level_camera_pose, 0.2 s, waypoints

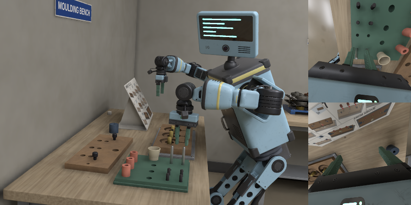R 60 348 2102, 1 100 -1, 25 0 97, 110. L 136 403 1254, 0 100 0, -95 -1 31, 28. Base. Camera 519, 1 19 98, 100 -6 0
R515587776501600499525500597110 L534601563500600500405499531028 B500500500

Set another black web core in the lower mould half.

R515587775 L534605551500600500405500531028
